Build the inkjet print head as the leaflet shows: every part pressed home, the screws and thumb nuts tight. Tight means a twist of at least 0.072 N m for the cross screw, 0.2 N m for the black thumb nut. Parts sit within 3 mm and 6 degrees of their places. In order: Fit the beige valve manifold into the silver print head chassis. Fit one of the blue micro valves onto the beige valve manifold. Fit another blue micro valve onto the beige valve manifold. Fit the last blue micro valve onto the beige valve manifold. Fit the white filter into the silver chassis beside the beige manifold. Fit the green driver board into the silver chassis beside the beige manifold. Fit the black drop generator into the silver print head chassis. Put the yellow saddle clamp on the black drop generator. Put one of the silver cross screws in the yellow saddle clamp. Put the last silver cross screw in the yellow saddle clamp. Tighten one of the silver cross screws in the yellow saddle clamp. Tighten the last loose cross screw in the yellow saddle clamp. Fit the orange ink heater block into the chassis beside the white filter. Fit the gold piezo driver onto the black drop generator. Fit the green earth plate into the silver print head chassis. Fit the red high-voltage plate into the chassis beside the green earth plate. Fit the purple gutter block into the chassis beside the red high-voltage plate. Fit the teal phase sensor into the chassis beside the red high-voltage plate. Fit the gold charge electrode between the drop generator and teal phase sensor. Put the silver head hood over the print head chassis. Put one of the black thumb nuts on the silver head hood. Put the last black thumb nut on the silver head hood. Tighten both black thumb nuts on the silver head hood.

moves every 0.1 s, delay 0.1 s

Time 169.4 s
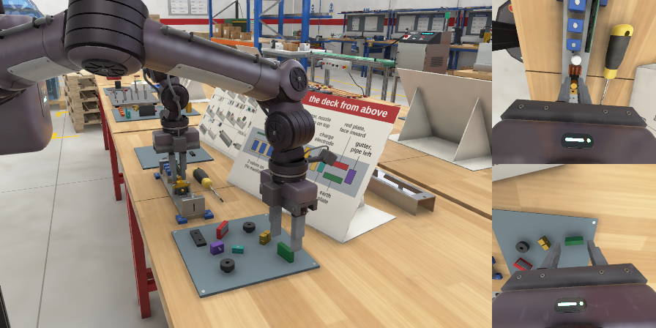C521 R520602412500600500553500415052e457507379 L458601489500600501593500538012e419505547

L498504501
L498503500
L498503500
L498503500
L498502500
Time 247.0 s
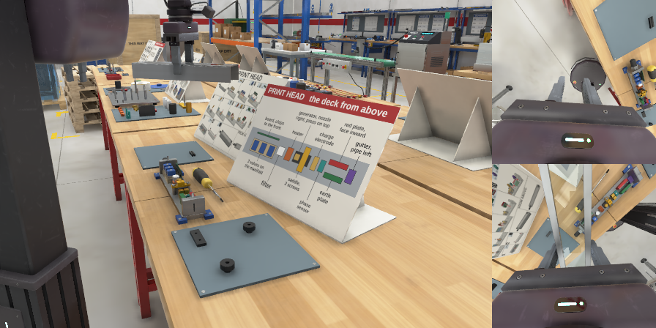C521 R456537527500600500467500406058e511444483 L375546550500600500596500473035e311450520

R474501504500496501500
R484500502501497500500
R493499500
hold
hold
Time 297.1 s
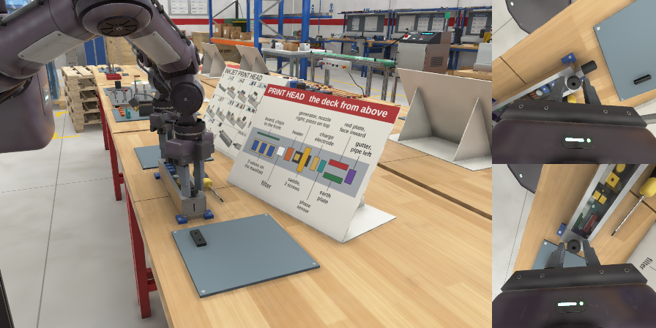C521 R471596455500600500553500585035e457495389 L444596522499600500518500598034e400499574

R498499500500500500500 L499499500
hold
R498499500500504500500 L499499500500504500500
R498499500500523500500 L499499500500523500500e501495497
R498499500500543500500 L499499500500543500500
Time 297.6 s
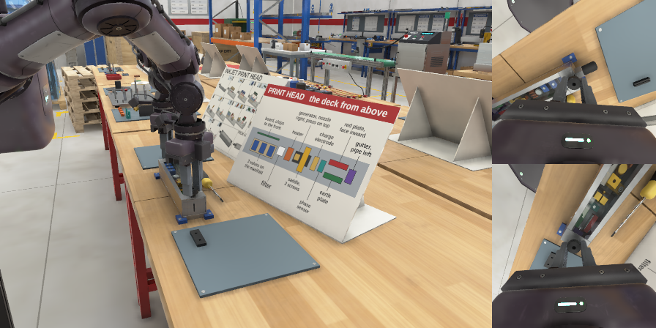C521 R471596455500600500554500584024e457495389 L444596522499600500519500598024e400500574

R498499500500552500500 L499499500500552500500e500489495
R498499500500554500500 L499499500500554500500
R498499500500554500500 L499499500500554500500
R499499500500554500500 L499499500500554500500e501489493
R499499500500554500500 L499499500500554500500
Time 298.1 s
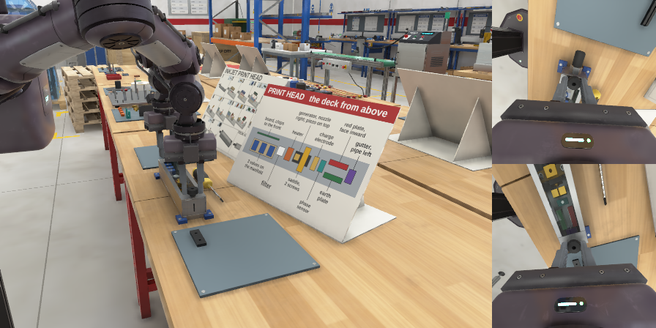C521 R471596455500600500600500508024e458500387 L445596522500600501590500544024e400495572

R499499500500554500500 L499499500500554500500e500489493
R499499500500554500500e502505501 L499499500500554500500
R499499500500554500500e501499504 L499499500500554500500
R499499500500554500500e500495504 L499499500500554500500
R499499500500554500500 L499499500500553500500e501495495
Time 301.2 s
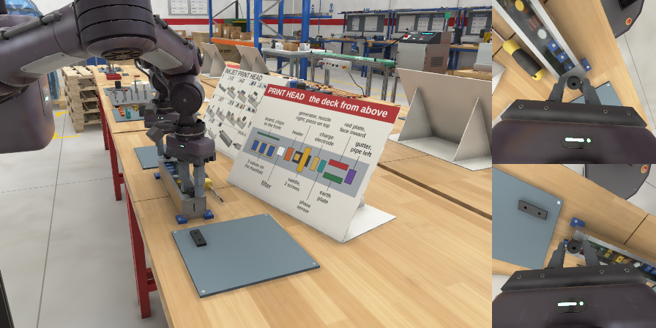C521 R471596455500600500417500555034e458502387 L445596521499600500402499520034e400488568

R498499500500442500500 L498499500500443499500
R499499500500443500500e499492505 L499499499500443500500e502510504
R499499500500443500500 L499500500500443500500
R499499500500443499500e499491505 L499500500500443500500
R498499500500443500500 L499499500500443500500
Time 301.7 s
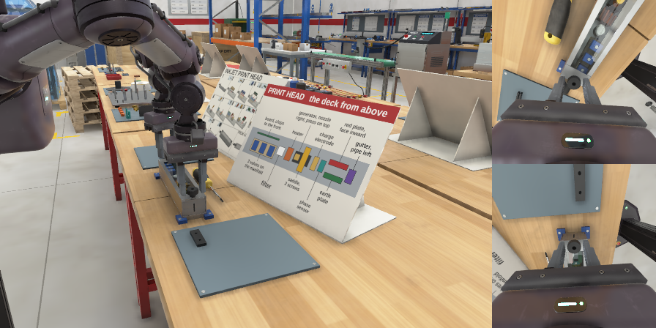C521 R472596455499600500413499451034e457498388 L445596522500600500437500422034e400495572

R498499500500443500500 L499499501500443500500
R498500499500443500500e500500501 L499500501500443500500e502509503
R499499500500443500500 L498500500500443500500
R499499500501443500500 L498499499500443500500e501501499
R499500500501443500500e501503500 L499499500500443500500e502499498
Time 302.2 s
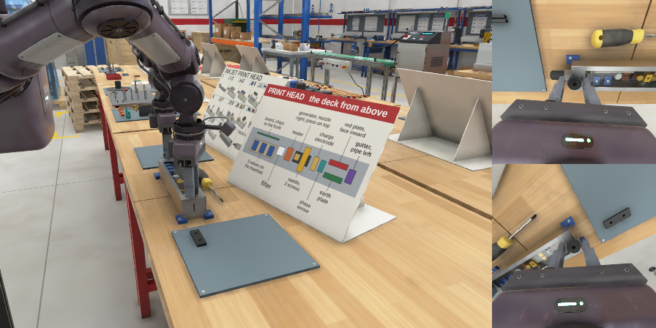C521 R471596455500600499502499400034e457495389 L445596522500600500539500408034e400500575

R499500500500443500500 L499499500501443500500
R499500500500443500500 L499500499500442500500e502500498
R499499501500442499500e501502501 L499500500500442500500
R499498500500442499500 L499499500500443500500e501502500
R499499499500443500500 L499500500500443500500e501497498
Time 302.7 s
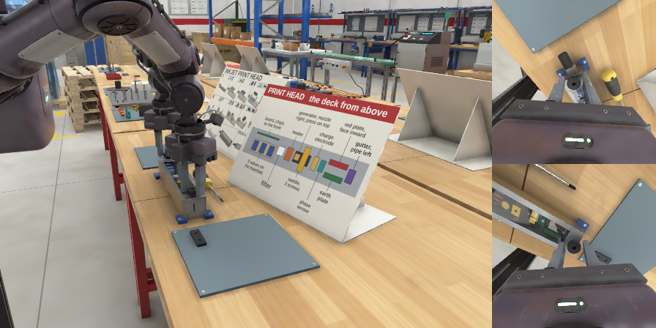C521 R471596456500600500590500456034e457495389 L445596522500600500600500492034e400500575

R499499500500443500500e502503502 L499499501500443500500
R498500500500443500500 L498499500500443500500e501503500
R499500500500443500500 L499500500500443500500e502500498
R499499500500447500465 L499499500500447500465
R499499499500467500500 L498499500500467500500
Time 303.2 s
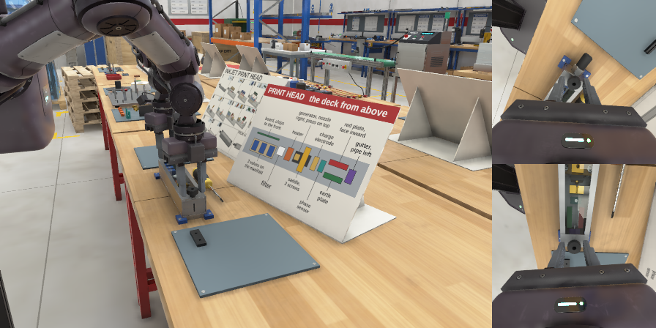C521 R471596455500600500581500559034e456494390 L445596522500600500553500585034e400500574

R498499500500488500500 L498500500500488500500
hold
hold
hold
hold
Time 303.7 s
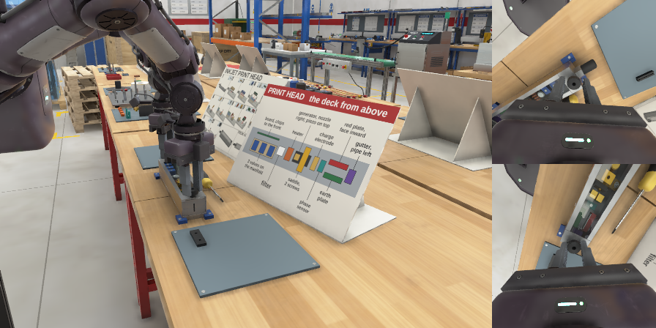C521 R471596455500600500560500580025e456493390 L445596522500600500526500597034e400501575

hold
R499499499500504500500 L499499500500504500500e501497498
R499499499500524500500 L498499500500524500500e501493496
R499500499500546500500 L498499500500546500500
R499499499500556500500 L499499501500555500500
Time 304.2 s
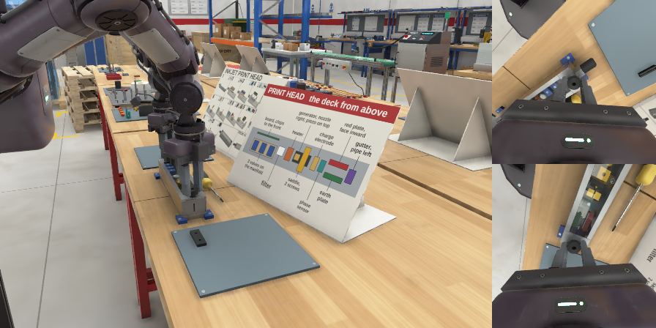C521 R471596455500600500572500570025e456494390 L445596522500600500541500591024e400500574

R498499499500558500500 L499499501500557500500e500489494
R498499499500558500500 L499499501500557500500
R498499499500558500500 L499499501500557500500
R498499499500557500500e502507499 L499499501500557500500e501488492
R498499499500557500500 L499499501500557500500
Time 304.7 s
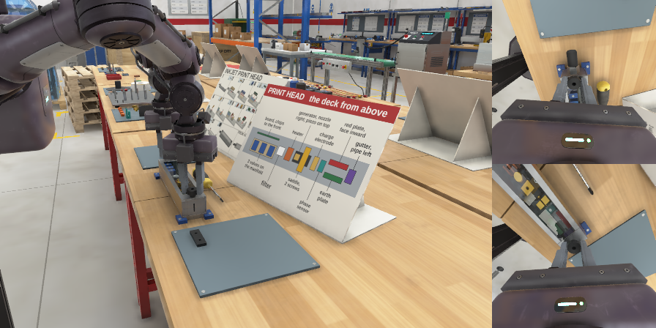C521 R471596456500600500595500470025e458499388 L445596522500600500600500508024e400495572

R498499499500558500500 L499499501500557500500
R498499499500558500500e502507500 L499499501500557500500e501488491
R498499499500558500500 L499499500500557499500
R498499499500558500500e500496501 L499499500500557499500
R498499499500558500500 L499499500500557499500e501496496
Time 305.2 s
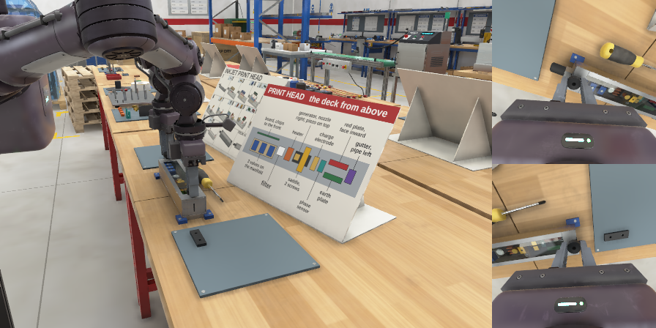C521 R471596455500600500518500402025e458503387 L445596522500600500554500416024e400488568

R498499499500558500500 L499499500500558499500
R498499500500558500500e501502501 L499499500500557500500e502503501
R498499500500557500500e500495503 L499499500500557500500
R498500500500557500500 L499499500500557500500e502502500
R498500500500558500500 L499499500500558500500
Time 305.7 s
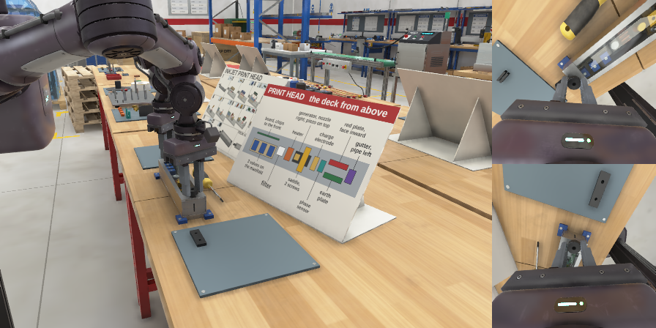C521 R471596455500600500421500438025e458502387 L445596522500600500451500413024e400486566

R499500500500558500500e500499501 L499499500500557500500e501502501
R499500500500557500500e500495503 L499499500500557500500
R499500500500557500500 L499499500499557500500e501501500
R499500500500557500500 L498499500500557500500e501503502
R499500500500557500500 L498499500500557500500
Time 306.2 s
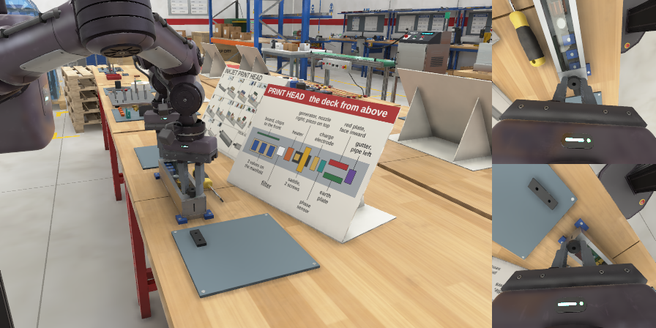C521 R471596455500600500409500541025e458502387 L445596521500600500400500503024e400486566

R499500500500554500514 L498499500500554500515
R499500500500534500510e501502500 L498499500500534500510
hold
hold
R499500500500500500500 L500499500500500500500
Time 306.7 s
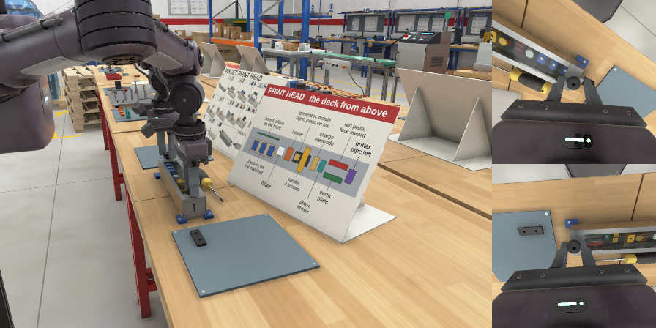C521 R471596455500600500460500592027e459504386 L444596521500600500428500569039e399484565

hold
hold
hold
R499499500500476499500e499488505 L498500501500476500500
R499499500500451499500 L499500501500451500500
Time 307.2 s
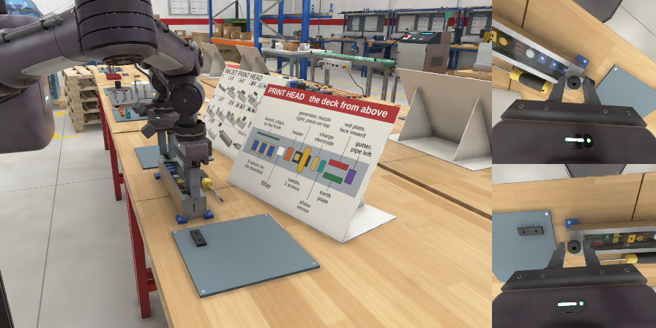C521 R471596455500600500456500590035e459504386 L445596521500600500425500566034e399484565

R499498501500443500500e499490505 L499499500500443500500
R499499501500443500500 L499499500500443500500
R499499500500443500500 L499499500500443500500e501511506
R499499500500442500500 L499500500500443499500
R499498500500443500500 L498500500500443499500
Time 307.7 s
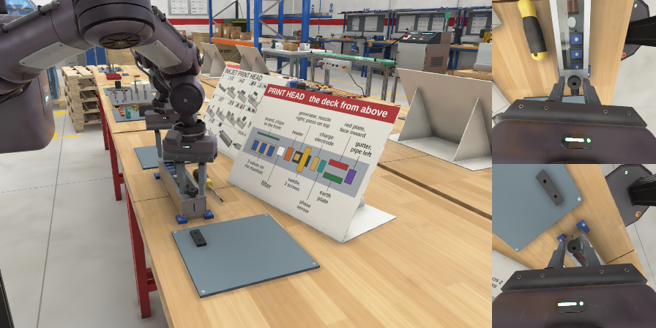C521 R471596455500600500400500504035e458499388 L445596522500600500406500465034e400490569

R499498500500443500500 L498499500500442500500
R499499500500442500500e499491506 L499499500500442500500e502510504
R499500500500442500500 L499500500500443500500
R499499500500443499500 L499500500500443500500
R499499500501443499500e501503500 L499500500500443500500
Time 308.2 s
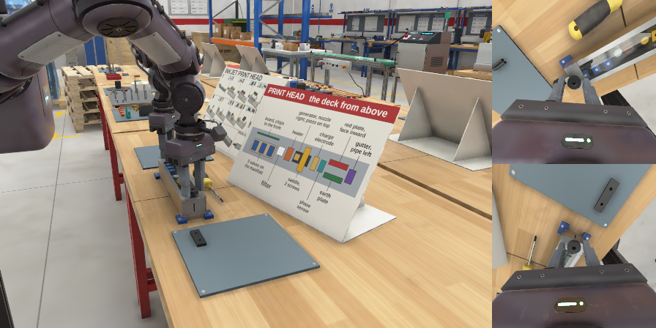C521 R471596455499600500451499413035e457495389 L445596522500600500487500401034e400496573

R499499500500443500500 L499499500500443500500
R498500500500443500500 L499499499500443500500e502505500
R498500501500442500500e501501502 L499500500500443500500e502497497
R498499500500442500500e503506500 L498500500500443500500
R499499499500443500500 L499499499500443500500e502502499
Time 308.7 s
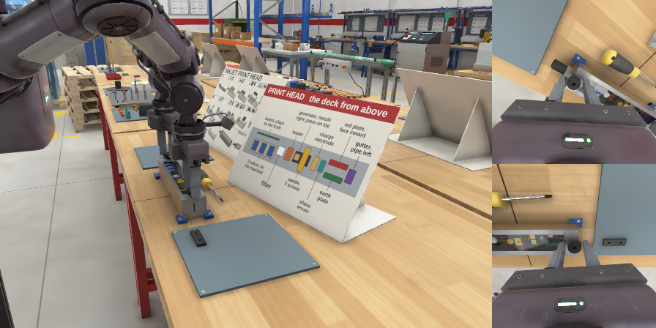C521 R471596456500600500554500416035e457495390 L445596522500600500582500442034e400500574

R500499500500443500500 L499499500500442500500e502499497
R499500500500443500500e502504501 L499499501500442500500
R499499499500443500500 L499499500500443500500e502502499
R499499499500442500500 L499500500500443500500e502499498
R499499500500446500465e501501500 L499500500500447500465
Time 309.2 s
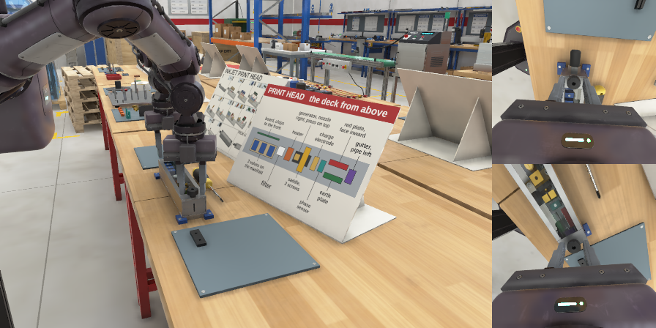C521 R471596455500600500600500509035e457495389 L445596522500600500589500546034e400500575

R498500500500467500500 L498500500500467500500
R498500500500489500500 L498500500500488500500
R499499500 L499499500
hold
hold
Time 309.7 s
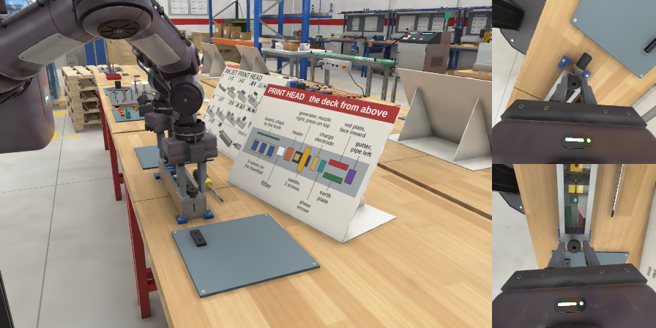C521 R471596455500600500588500548034e457496389 L445596522500600500563500577024e400501575

hold
hold
R498499500500504500500 L499499500500504500500
R498499500500524500500 L499499500500524500500e501494497
R498499500500546500500 L499500500500546500500
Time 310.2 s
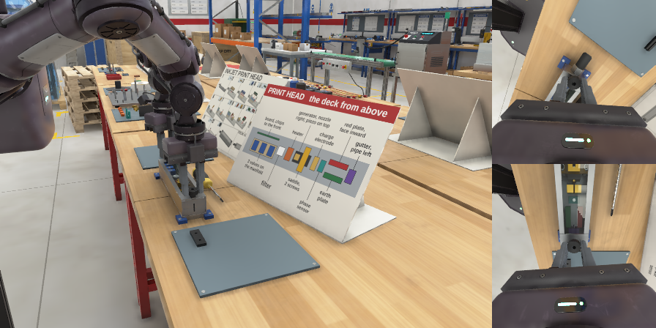C521 R471596455500600500591500541024e457496389 L445596522500600500569500573024e400501575

R498499500500556500500 L499500500500556500500
R498499501500557500500 L499500500500557500500e501489493
R499499501500557500500 L499500500500557500500
R499499501500558500500e503508500 L499500500500557500500
R499499501500558500500 L499500500500557500500
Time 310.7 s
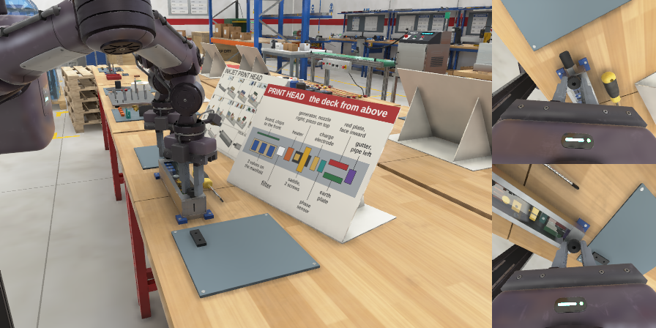C521 R471596455500600500581500442024e458501387 L445596522500600500597500477024e400496573

R500499501500558500500e502506500 L499500500500558500500e501488492
R500499501500558500500e500498502 L500500501500558500500
R500499500500557499500e500496503 L500500501500557500500
R500499500500557499500 L500500501500557500500
R500499500500558500500e501504500 L500500501500557500500
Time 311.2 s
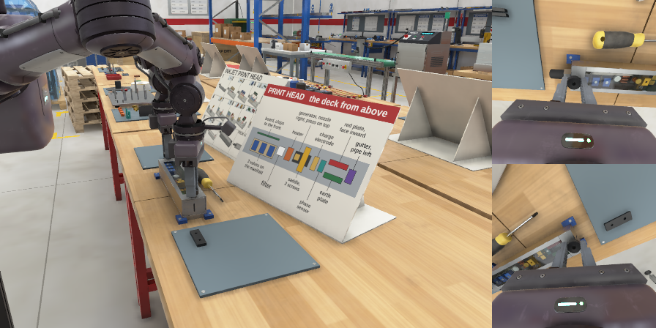C521 R471596455500600500486500401024e458502387 L445596522500600500524500403024e400489569

R499499500500558500500e500496502 L500500500500557499500e500497497
R499499499500557500500 L499500500500558499500
R499499499500557500500e501502500 L500500500500558500500e501501500
R499499499500558500500e501501502 L500500500500557500500
R499499499499558500500e500496504 L500500500500557500500e502502501
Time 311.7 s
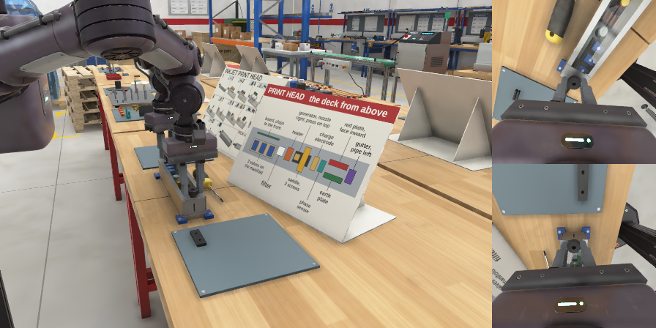C521 R471596455500600500406500467024e458503387 L445596522500600500425500434024e400486567

R499499499500557500500 L500500500500557500500
R499499499500557500500e501503501 L500500500500557500500e501502500
R499499499500558500500e501498503 L500499500500558500500e501503502
R499499499500558500500e500496504 L500499500500558500500
R499499499500554500500 L500499500500554500500
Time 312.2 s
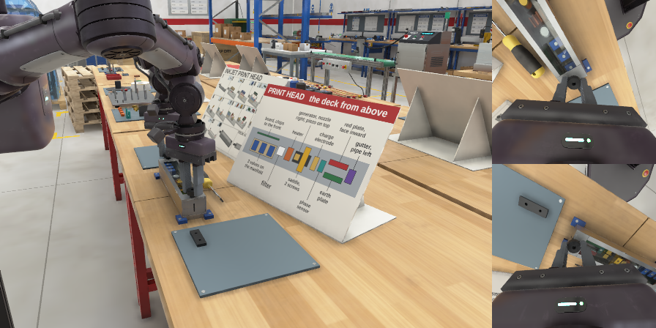C521 R471596455500600500427500568024e458502387 L445596522500600500406500535024e400486567

R499499499500535500500 L499499500500535500500
hold
L499499500
hold
R499499500500501500514 L499499500500501500515
R499499500500501500513 L499499500500500500513
L499499500500500500500
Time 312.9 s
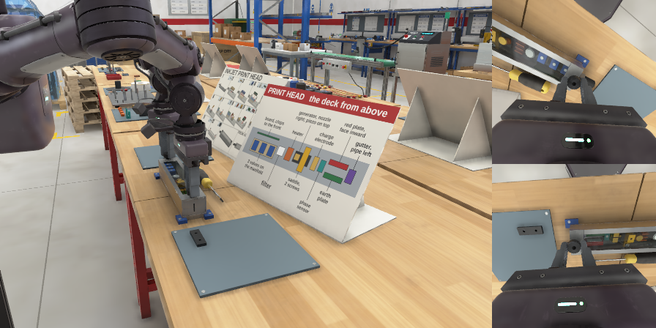C521 R471596455500600500459500591025e458503386 L445596522499600500428500569024e400484565

hold
hold
hold
hold
hold
L499500500500476500500
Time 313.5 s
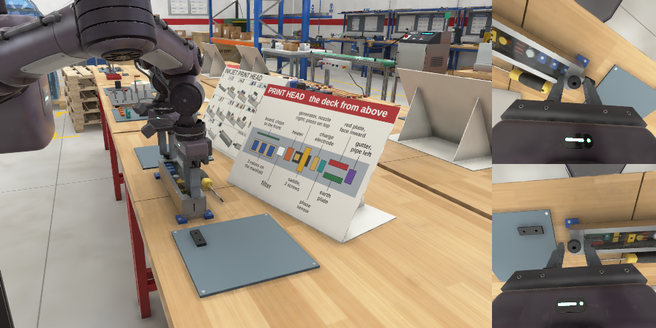C521 R471596455500600500460500592038e458503386 L445596522499600500428500569037e400484565

L499500500500452500500
R499500500 L499500500500444500500
L498499500500447499462e501510507
L498499500500467499500
L498499500500488500500
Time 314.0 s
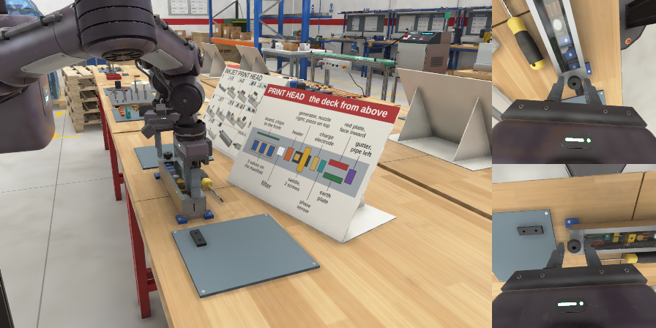C521 R471596455500600500460500592038e458503386 L445596522500600500400500494037e400489568

hold
hold
hold
L499500500500504500500
L499500500500524500500
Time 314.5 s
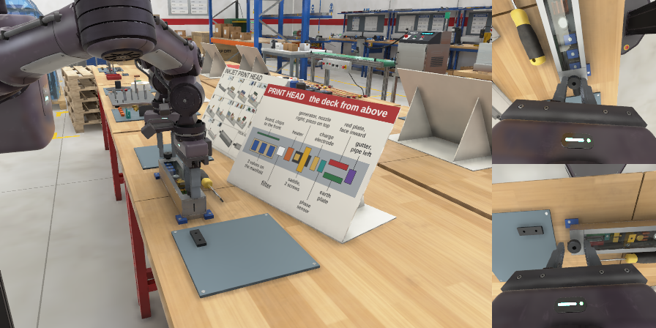C521 R471596455500600500460500592038e458503386 L445596521500600500400500490024e400489569

L499500500500547500500
L499500500500557500500
L499500500500555500500e501487489
L499500500500534500500
L499500500500513500500
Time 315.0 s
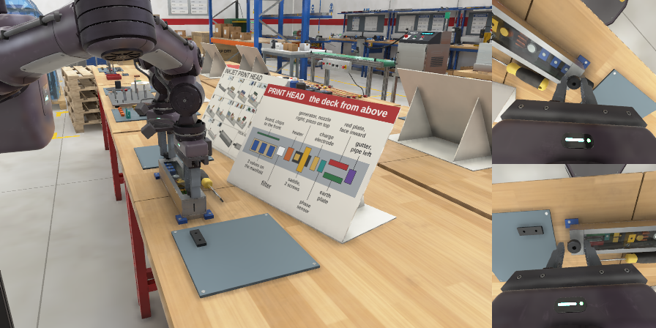C521 R471596455500600500460500592038e458503387 L445596522500600500424500566025e400485565

hold
hold
L499500500500501500514
L499500500500501500513
hold
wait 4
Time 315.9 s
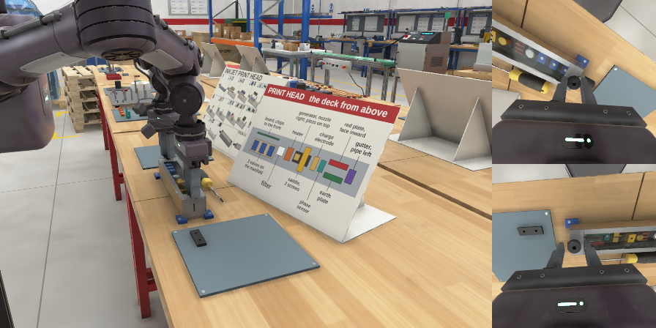C521 R471596455500600500460500592038e458503387 L445596522499600500428500569026e400484565

hold
hold
hold
R498493500 L499493500
R498487500 L499486500
R498480500e496489499 L498480500
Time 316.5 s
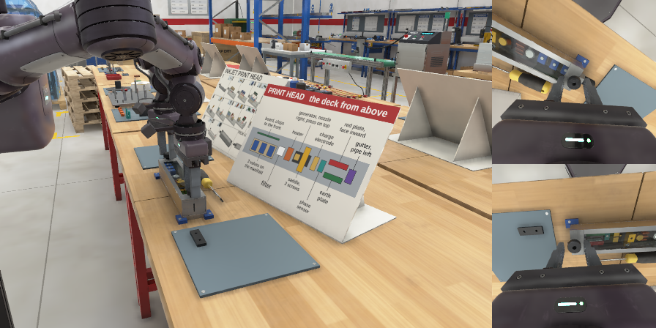C521 R471595455500600500460500592038e458503386 L445595521499600500428499570037e399483565

R497476497500498500532e493483499 L495476501500502500532
R492474488500492500500e486478490 L485474505500508500500
R486474477500486500500e481483481 L473475508500514500500
R481479470499484500500e480494471 L464482510500516500500
R479486468499484500500e479498471 L461488510500516500500
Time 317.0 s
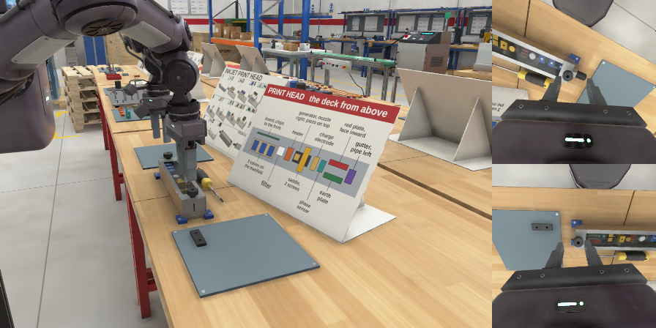C521 R468583450500600501450500586047e451494380 L439583523500600500437500578056e389476567

R483490472500486500500e479497475 L468491509500514500500e471493510
R489491479500490500500 L477491508500510501500e474482495
R493493486499494501500 L484492506500506501500e479477486
R495496491499497500500 L490494503e485482487
R497498496 L495497501e494492493
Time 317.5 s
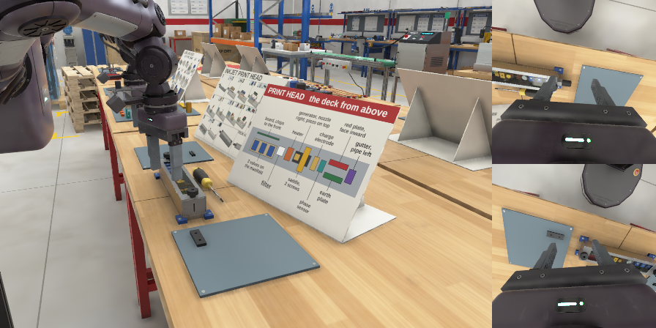C521 R461577436500600500432500573070e441495367 L424577528500600500456500590069e373469569

R498499500500500500500 Le499498497
hold
R499499501
hold
hold
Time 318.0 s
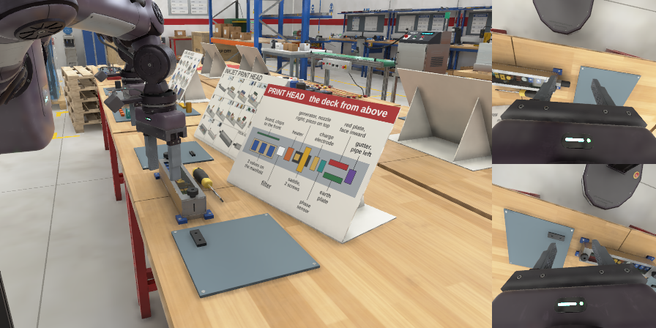C521 R460577436500600500431500572070e441495366 L423577528499600500456500590069e371466567

hold
hold
hold
hold
hold
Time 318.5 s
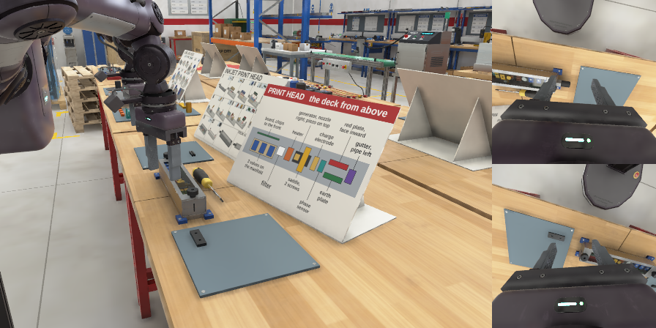C521 R460577435500600500431500573070e441495366 L423577528499600500456500590069e371466567

hold
hold
hold
hold
hold
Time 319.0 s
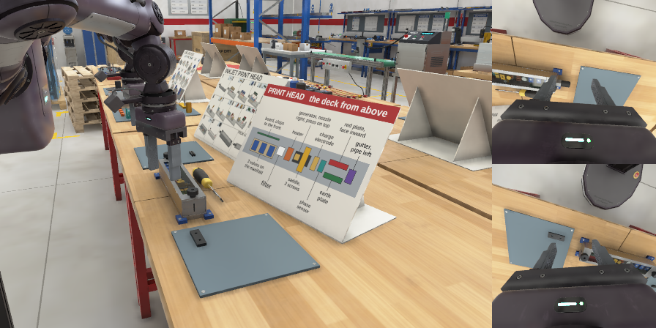C521 R460577436500600500431500573070e441495366 L423577528499600500456500590069e371466567

done
